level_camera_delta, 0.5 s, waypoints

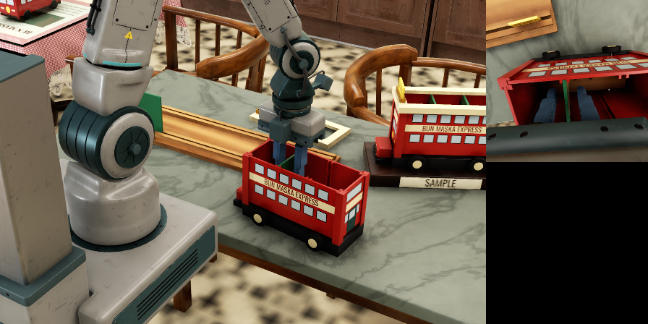R 87 668 1083, 0 100 0, 79 0 -61, 30. Base. Camera 774, 0 52 86, 100 -1 0

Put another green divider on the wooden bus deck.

R500479501500500500500 B500500500
